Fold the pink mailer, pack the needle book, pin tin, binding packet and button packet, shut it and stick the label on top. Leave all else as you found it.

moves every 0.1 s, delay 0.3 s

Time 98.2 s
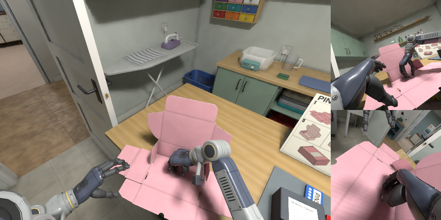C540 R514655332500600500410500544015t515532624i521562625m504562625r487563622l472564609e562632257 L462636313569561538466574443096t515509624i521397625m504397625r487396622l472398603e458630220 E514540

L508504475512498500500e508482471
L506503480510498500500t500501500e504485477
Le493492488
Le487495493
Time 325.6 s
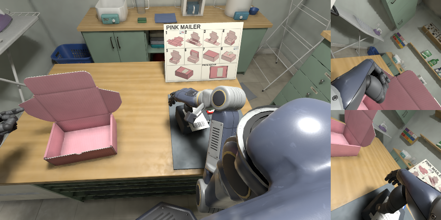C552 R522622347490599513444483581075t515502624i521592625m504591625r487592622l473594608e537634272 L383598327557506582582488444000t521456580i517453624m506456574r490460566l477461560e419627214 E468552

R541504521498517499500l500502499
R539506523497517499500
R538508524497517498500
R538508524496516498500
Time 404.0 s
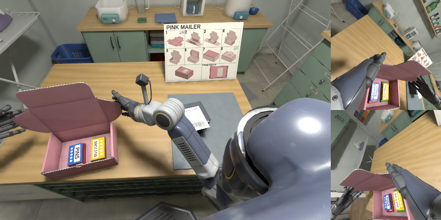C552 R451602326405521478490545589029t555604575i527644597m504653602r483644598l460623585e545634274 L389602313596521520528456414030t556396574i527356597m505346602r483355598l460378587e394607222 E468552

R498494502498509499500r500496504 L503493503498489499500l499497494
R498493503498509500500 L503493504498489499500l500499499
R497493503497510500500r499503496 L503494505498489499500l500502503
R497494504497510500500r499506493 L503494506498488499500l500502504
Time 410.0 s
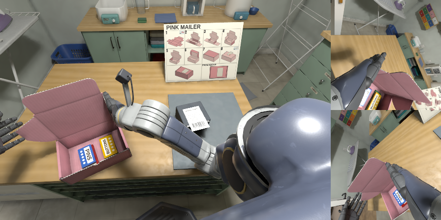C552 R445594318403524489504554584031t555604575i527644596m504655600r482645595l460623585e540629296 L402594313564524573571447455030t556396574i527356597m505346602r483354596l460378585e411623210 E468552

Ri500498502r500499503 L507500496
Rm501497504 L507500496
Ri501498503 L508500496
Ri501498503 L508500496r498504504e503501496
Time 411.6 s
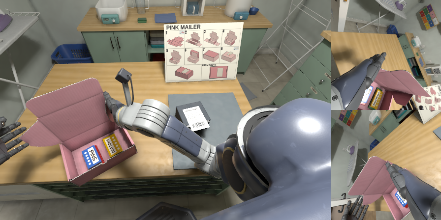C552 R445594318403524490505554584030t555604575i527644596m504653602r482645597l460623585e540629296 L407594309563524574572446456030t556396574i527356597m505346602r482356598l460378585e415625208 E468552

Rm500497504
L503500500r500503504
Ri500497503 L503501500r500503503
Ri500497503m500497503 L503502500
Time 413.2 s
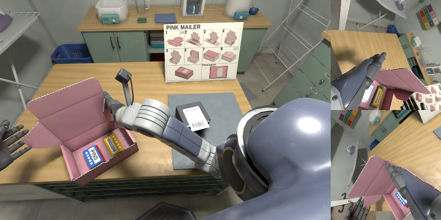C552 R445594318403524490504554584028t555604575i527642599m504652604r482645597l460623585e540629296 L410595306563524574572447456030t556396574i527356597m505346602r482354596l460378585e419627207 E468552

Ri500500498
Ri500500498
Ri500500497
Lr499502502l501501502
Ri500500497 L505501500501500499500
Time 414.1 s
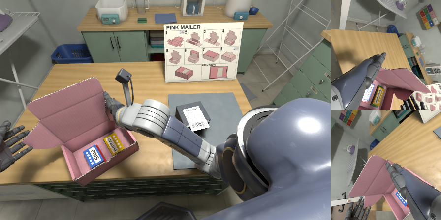C552 R445594318403524489504554584030t555604575i527644594m504655600r482645597l460623585e540629296 L411596306562524574573447456030t556396574i527356597m505346602r482356598l460377586e421628207 E468552

Ri500499502 L507500499501498499500l500500499
Ri500499503m500497504 L506500499501498499500r499501502l500503503
L506500498500498499500l500499498
Rm500497504 L507500499500499499500r499501502
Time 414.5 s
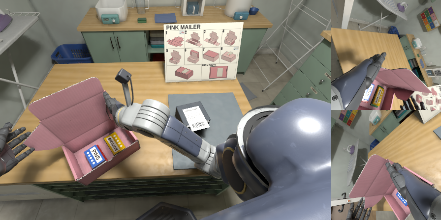C552 R445594318403524489504554584030t555604575i527644593m505655600r482645597l460623585e540629296 L412596306559524577574447459030t556396574i527356597m505346602r483356598l460378586e424629208 E468552

Ri499498503m499496504 L507500499500499499500r499501502
L508500499500498499500r499502502
Ri499498503 L507500499501498499500r499503503
Ri499498503 L507500499r500506506l499497495
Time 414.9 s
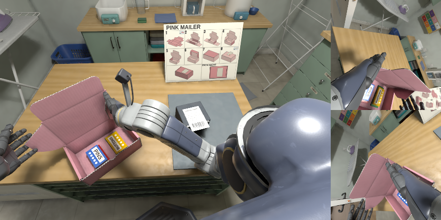C552 R445594318403524489504554584030t555604575i527644595m505654602r482645597l460623585e540629296 L414596305557524579575447462030t556396574i527356597m505346602r482354597l461380589e427630208 E468552

Ri499498503 L507500499500499500500r499501500
Ri500500501 L507500500l500497495
Ri500501499m501498502 L506500500500499500500r500496495l500500499
Ri501502498 L505500499r500496495l500501501
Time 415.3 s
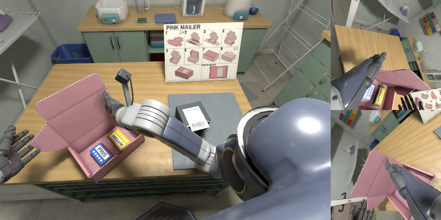C552 R445594318403524489504554584028t555604575i526642598m504652603r482645597l460623585e540629296 L416596305555523580576446463030t556396574i527356597m505346602r482360603l460379588e430631208 E468552

Lr500496494l500498498
Lr500496494
Lr500497494
Ri500500499 Lr499497494l499497496
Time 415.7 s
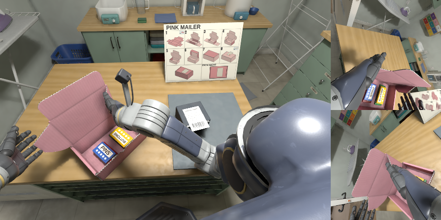C552 R445594318403524489504554584029t555604575i527643597m504652603r482645597l460623585e540629296 L418596305554524581577447465030t556396574i527356597m505346602r482359602l460380589e431631208 E468552

Rm500499502 L500499499
Ri500500499 Lr500499499
Rm500500501 Lr501502503
Rm499500500
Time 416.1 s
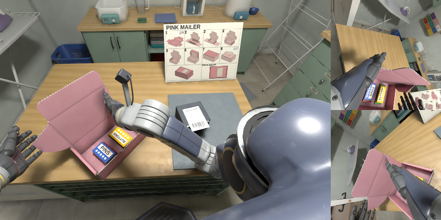C552 R445594318403524489504554584029t555604575i527643597m505651604r482645597l460623585e540629296 L418596305554524581577446464030t556396574i527356597m505346602r482355596l460375583e431631208 E468552

R502500498500499500500i500500501 Lr500499500
R505500495500498500500m499500499
R509500493500497500500m500501499 Lr500499500
R511500493500496500500 Lr500502502
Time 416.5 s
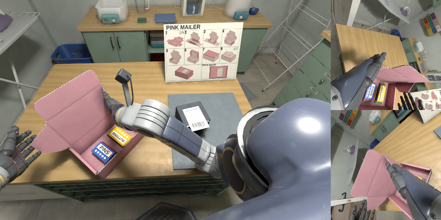C552 R445594318404524489504554584029t555604575i527644596m505653603r482645597l460623585e540629296 L418596305554524581577446464030t556396574i527356597m505346602r483356597l460375583e431631208 E468552

R514500497500494500500 Lr500501501
R517500502500491500500
R518499505500490501500 Lr500501501
R517499505500490501500e510501495 Lr500501501
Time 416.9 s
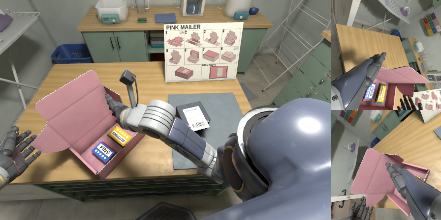C552 R448594315404524484499554584030t555604575i527644597m504654602r482645597l460623585e543631290 L418596305554524581577446464030t556396574i527356597m505346602r482355597l460375583e431631208 E468552

R516500505500491500500e509499500
R516500506500491499500
R516500508500490500500
R515500509500491500500
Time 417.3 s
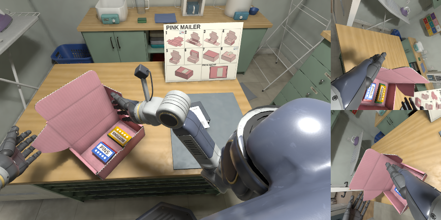C552 R456594317408523470487554583030t555604575i527644597m504654602r482645597l460623585e547631287 L418596305554524581577446464030t556396574i527356597m505346602r482355597l460375583e431631208 E468552

R514499509500491500500
R513500509500491500500
R512500508501493500500
R509499505500495500500
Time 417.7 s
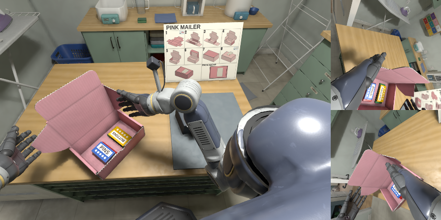C552 R463594320413524457475555580030t555604575i527644597m504654602r482645597l460623585e550630290 L418596305554524581577446464030t556396574i527356597m505346602r482355597l459375583e431631208 E468552

R505499502500497500500
hold
hold
hold
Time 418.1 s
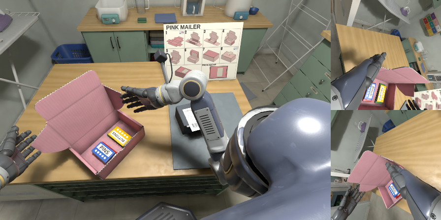C552 R467594323418524448467554577030t555604575i527644597m504654602r482645597l460623585e552629292 L418596305554524581577446464030t556396574i527356597m505346602r482355597l459375583e431631208 E468552

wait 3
R500499498
hold
hold
R502500502 L501500499500498500500
R504500506 L502499499500497500500
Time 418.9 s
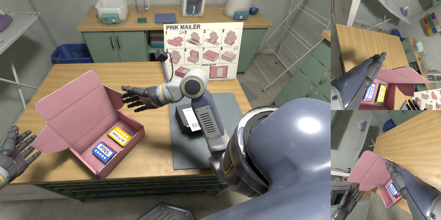C552 R467594323418524449467554577030t555604575i527644597m504654602r482645597l460623585e552629292 L418596305554524581577446464030t556396574i527356597m505346602r482355597l459375583e431631208 E468552

R507500509 L502499500500496499500
R507500511 L502500500500496500500
R503499513 L502499499500496500500
R498499513 L502499499500496500500
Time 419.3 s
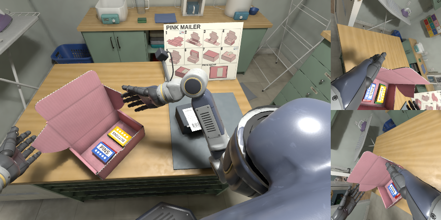C552 R468594325418524448467554577030t555604575i527644597m504654602r482645597l460623585e552629293 L418596305551524582578446467030t556396574i527356597m505346602r482355597l459375583e432632208 E468552

R493500512 L502500500500496500500
R490500511 L502499500501496500500
R488499509 L501499500501496500500
R487500508 L501499501500496500500
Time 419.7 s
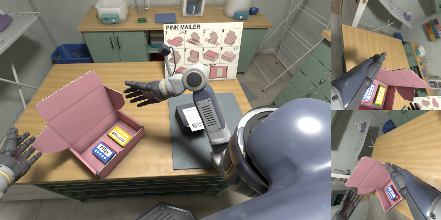C552 R468594331418524448467554577030t555604575i527644597m504654602r482645597l460623585e553627298 L418596305546524586580446472030t556396574i527356597m505346602r483355597l459375583e434632209 E468552

R486500508 L500499501500496500500
R486500507e499494512 L500499501500497500500
R486499507 L500500501500497500500
R487499506 L500500501500496500500
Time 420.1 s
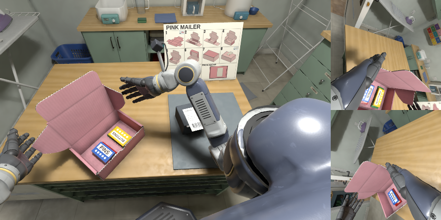C552 R462594336418524448467554577030t555604575i527644597m504654602r482645597l460623585e552625303 L418596306540523588581446477030t556396574i527356597m505346602r482355597l459375583e435632209 E468552

R487500503
R487500498
R488499493 L501499499
R490499489l500499500
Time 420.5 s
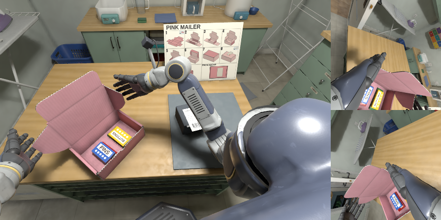C552 R456594339418524448467554577030t555604575i527644597m504654602r482645597l460623585e550622307 L418596307536523590582446481030t556396574i527356597m505346602r482355597l459375583e435632210 E468552

R492499489
R495499492l500500499 L501500500
Rl501500500
Ri500501499m500501499l500501500
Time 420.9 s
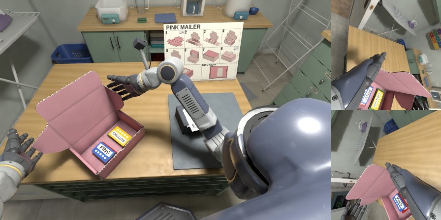C552 R451594336418524449467554577030t555604575i527644597m504654602r482645597l460622585e548622308 L418595307536524590582446481030t556396574i527356597m505346602r482355597l459375583e435632210 E468552

Rm500501499r501500501
Rm500499500
Ri500501499m500500499r501499502 Lr499501502
R499500498l500499501 L502500499
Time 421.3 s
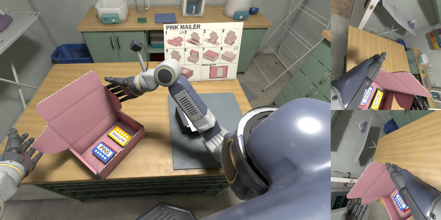C552 R450594335417524449468554578031t555604575i527644596m504655601r482645596l460624584e548622308 L418596307536524590582446482030t556396574i527356597m505346602r482355597l459375583e435632210 E468552

Rm500499502r500498502 L503500499
R499499497m500499502 L504500499r500503504
R499499497m500497503 L505500500r500504505
Ri500499501m500497503 L506500500r500505505
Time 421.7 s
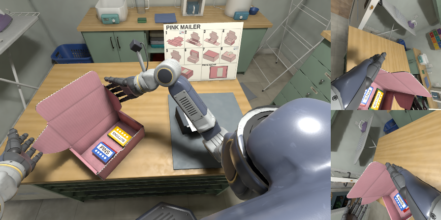C552 R450594335417524449468554578031t555604575i527645595m504655599r483646596l460623585e548623308 L418596307535524590583447482030t556396574i527356597m505346602r482353596l459375583e436632210 E468552

Rr500498503 L507500500
R499499496m500497504r500497503 L507500500r500504504
L507500499r500501501
Ri500498502m500496505r500499501 L507499499
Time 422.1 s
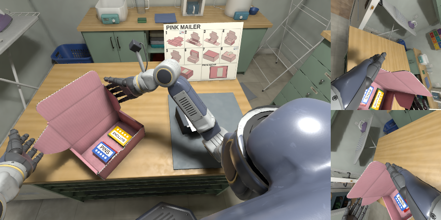C552 R450594335417524449468554578031t555604575i527645595m504655599r482646596l460623586e548622308 L419596306535524590583447482030t556396574i527356597m505346602r482355598l459375583e437633210 E468552

Rm500495505r500498502 L508499499
Ri499497503m500495505 L508500498
Ri499497503m500495506 L508500499
Rr501498502 L509499499
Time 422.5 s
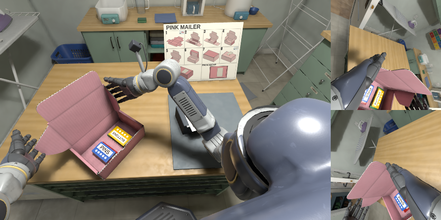C552 R449594334417524450468554578031t555604575i527645595m504655600r482645597l460623586e548623308 L421596306535524590583447482030t556396574i527356597m505346602r482354596l459375583e438633210 E468552

Ri500497503m501495506r501498502 L509499499r500504505
L509500500l501501501
Ri500496504r501498503 L508500500r500505506
Ri500498503r501498503 L507499500l501501502
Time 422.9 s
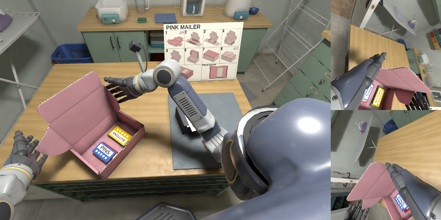C552 R450594335417524450469554578030t555604575i526644596m504654601r482645597l460623586e548623308 L423596305535525590583447483030t556396574i527356597m505346602r482353595l459375583e441633210 E468552

R499499496 Lr500506506l501501501
Rm501495505r501499502 Lr500505506l501500500
hold
R499500496r500499501 Lr500505506l501501500
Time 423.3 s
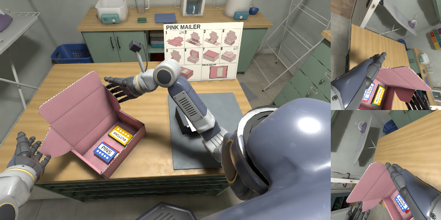C552 R450594335417525450469554578030t555604575i527643597m504654601r483644598l460623586e548622308 L425596304535525590583447483030t556396574i527356597m505346602r483354596l460377585e442633210 E468552

Ri499497503m501495506r500499501 L506499501r499505506
L509499500502500499500l501501500
L510499500l502502501
R498499495m500494506 L510499501r500504504l502501501
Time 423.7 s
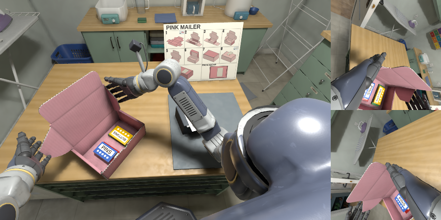C552 R450594335417525450469554578030t555604575i527644597m505654601r483644599l460623586e548623308 L425596304535525590583447483030t556396574i527356597m505346602r483355597l460377585e442633210 E468552

R498499495499499501500m500495505r500501498 L507499502501500499500r500505505l502501501
R497499495m500495506 L505499502r500504503
R497500496499500501500 L503499502501500499500
Rm500496504r499502496 L503499502502499499500
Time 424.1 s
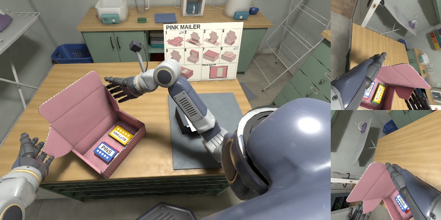C552 R450594335417524450469554578029t555604575i527642598m504653603r483643601l460623586e547623308 L428596304533524591583446484030t556396574i527356597m505346602r482357599l460378585e444634209 E468552

R499499497500501500500r499502496 L503499503501499500500r500502502l502500501
R499499497m500498501r499503495 L503499504501499500500
R498500497499501501500i500499501m500497503r499504493 L502499505501499500500r500501502l502501502
R498500497499501501500i500500501m501497502r499505492 L501499504501499500500e490499501
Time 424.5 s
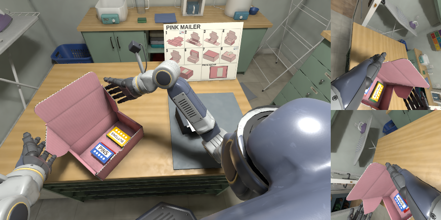C552 R449594334416524451470554579028t555604575i526642598m504652604r483642601l460623586e547623307 L429596305532524592583446486030t556396574i527356597m505346602r482359600l460378584e443634210 E468552

R498499497500502500500m500497503r499505491 L500499505501499500500r500501501l501501502e488498502
R497499497500502500500i499500500m500497503r500504493 L498499507r499499499l501501502e487498504
R497499497499502501500i500500499r500502498 L498500508501500500500e486498505
R497500497499503501500m500497503r501498503 L498500508501499500500l501500500e488498504
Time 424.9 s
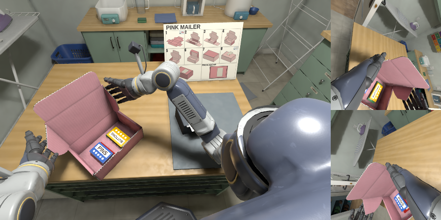C552 R448594334415524454472554579029t555604575i527643598m505652603r482645598l460623586e547623306 L429596307529524592583446488030t556396574i527356597m505346602r483358600l461378586e438633211 E468552

Rr501497505 L499499505r499499499
Lr499499499
R500499498 L501499500
Rm499497504r500499501
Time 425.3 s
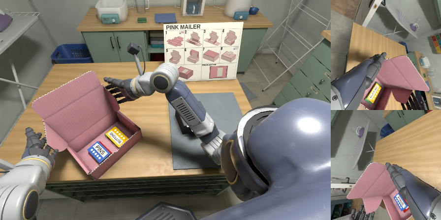C552 R447594334412524458476554581029t555604575i527643597m505653602r482647595l460623585e546624306 L428596310528524593584446489030t556396574i527356597m505346602r483356598l461378586e432632213 E468552

Ll500500501
R498500498500502500500 L499500502501502499500
R496500497500504500500 L496500505501503499500
R495500497500505500500 L495500507501504500500r499501502l500499499
R495500497500505500500m499497503 L496500507501504500500l501500500
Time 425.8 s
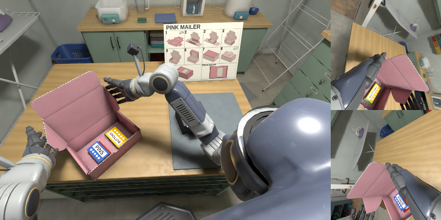C552 R447594334412524459477554581029t555604575i527643597m505653603r483645597l460623585e546624305 L428596310528524593584446488030t556396574i527356597m505346602r482354596l460377585e432632213 E468552

R496499497499505501500 L496500506500505500500
R496499497499505501500m499498503 L497499506500506500500r499503504l500500499
R496500498500505500500 L497499506501506500500r500504505l500498498
R496500497500505500500e498499502 L498499506501506500500r500504505l500499499
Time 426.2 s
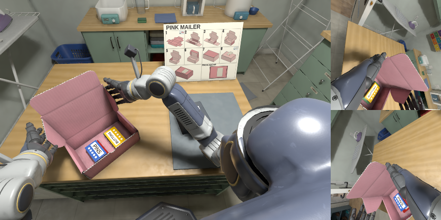C552 R445594334409524467484554583029t555604575i527643597m505653603r483645597l460623585e545625304 L426596314535524591582446483030t556396574i527356597m505346602r482354596l460377586e428631214 E468552

R495500497499506500500m499496504 L497499506501506500500r500504504
R495499498499506501500m499495505 L496499505501507500500r500505504
R495500498499505501500 L495499505500507500500r501501500
R495500498500505500500m499499501r499499501 L494499505500507500500r501500499l500501500
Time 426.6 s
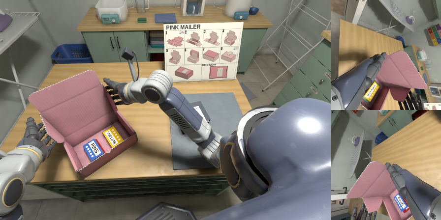C552 R444594334407524474491554584029t555604575i527643597m505654602r483645597l460623585e543625305 L424596316541524588581446477030t556396574i527356597m505346602r482355598l460376584e424629214 E468552

R495500497500505500500m499499501 L495500505501507500500
R496499498499505501500 L495500505501506499500r502502502
R496500498499505501500 L495499505501506499500m499501501r502502502
R496500498500505501500r500500501 L495499505501506500500e488494499
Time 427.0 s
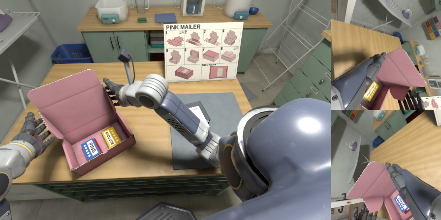C552 R442594334405525482498554584029t555604575i527643597m504653602r482645597l460623585e541625304 L422596319550524583578446468030t556396574i527356597m505346601r481355597l460377585e419627214 E468552

R497500498
Ri500499501 Li500501501m500502502
R500499498499500500500m499497503r501497503 Lr501501502
Ri500499502r501496504
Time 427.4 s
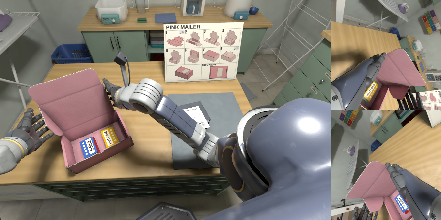C552 R440594334403524490505554584030t555604575i527644596m504654601r482646597l460623585e540625304 L420596321557524579575446462030t556396574i527356596m504346601r482355597l460377585e415625214 E468552

Ri500499502r501497502 L502499500
Rr500500499
Ri500500501 Lm500502502
Ri500500499
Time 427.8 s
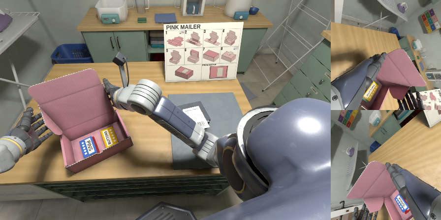C552 R440594334403524491506554584029t555604575i527643597m504653602r483644599l460623585e539625305 L420596321557524579575446462030t556396574i527356597m504346601r483355597l460377585e415625214 E468552

R500500498 L502500499m500502503
R502500497499499502500 L503500497501501499500m500502503r500501502
R502500495 L503500496501502498500
R502501495 L503501496
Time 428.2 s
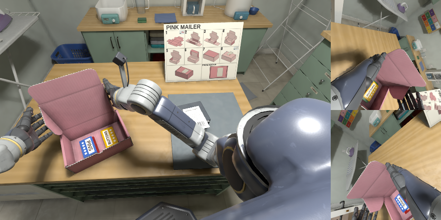C552 R440594334403524491506554584029t555604575i527643598m504653602r483645597l460623585e539625305 L420596321557524579575446462029t556396574i527356597m504347601r483355597l460377585e415625214 E468552

R502501495499499502500 L503502495501502499500r500501501
R503501494499499503500i500501498 L504503494502502498500r500502502
R503502493 L504503493502502498500
R503502492499498502500i499501497 L505503493501502498500r499501500
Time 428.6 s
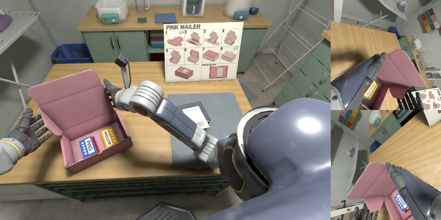C552 R441594333403523490504554584029t555604575i527643598m504653602r483645597l460623585e540626302 L420596319558522578574446461029t556396574i527357597m505346602r483355597l460377585e418626213 E468552

R504502492499498503500i499501497 L505503493501502498500r498501501
R505503492499499503500i499501497m499498502r500501500 L505503492502503498500r498502502
R505503491500499503500i499502496 L505504491502503498500
R505503491500499503500i499502495r500500501 L505504491502502498500m498502503
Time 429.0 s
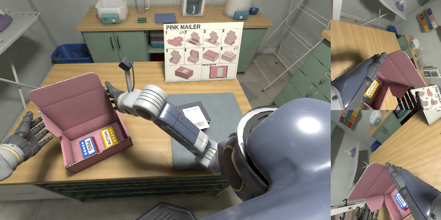C552 R443595331403520490502555584029t555604575i527643598m505653602r483645597l460623585e542629296 L421597316560520578573446458029t556396574i527357597m505346602r483355597l460377585e423629210 E468552

R505503491500499503500i500503494 L506504491502502498500
R505503492i500503494m499498503r500499500 L506504492502502498500m497501501
R505504492499499502500i501500501r500498502 L505504493m498502502
R505503492500499503500i500498504 L505505493501502499500
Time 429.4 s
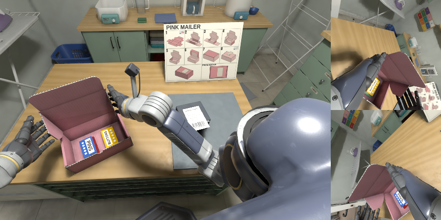C552 R445596328402516489500554584030t555604575i526644596m505653601r483646597l460623585e543632287 L422598313562516577571446454030t556396574i527357597m505346602r482355597l460377585e432631208 E468552

R504502494i500498504r499500500 L505504494501502499500m498502502
Ri500499502m498498503 Lm498501500r500499500
Lm498501499r501499499
Rm498499501 Lm498500499
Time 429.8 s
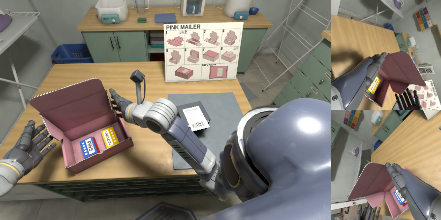C552 R447597325402513489498554584030t555604575i527644596m505654601r483645598l460623585e544633278 L423600310564514576570447451029t556396574i527357597m505348604r482356599l460377585e440633208 E468552

R500500499i500501499m499498502 Lm498500498
Lm498500497
R501500500500499500500m499498502 L502500500500499499500m498498496
R502500503500499499500m499497503 L500499502499497500500m498498496
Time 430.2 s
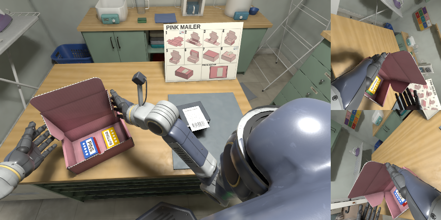C552 R447597325402513489498554584030t555604575i527644597m504654601r482645597l460623585e544633278 L423600310564514576569447451028t556396574i527357597m505348604r482356598l460377585e440633208 E468552

R503499506500500498500 L497498504498496502500m499499496
R503498507501500498500m499497503 L495498503499496502500m501500500r499501501
R503499506501500498500 L493497501499497501500m501502503
R504498506m500499501 L491496500499498500500m501499501
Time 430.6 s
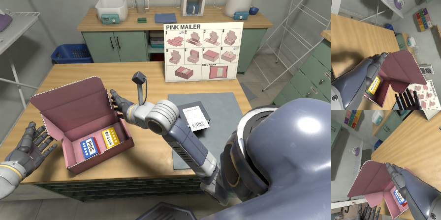C552 R448598326402515488498554584030t555604575i527645595m504653602r482645597l460623585e544633281 L423600310561515578571447454030t556396574i527357597m503346600r483354597l460377585e438633208 E468552

R504497506m501501499 L489496498500499500500m501500502r499501501
R505496506m501502498 L487496497
R505495506500500499500m501502498e504496512 L487494497e484495496
R503495506e504496514 L487493497m500501500e481494496
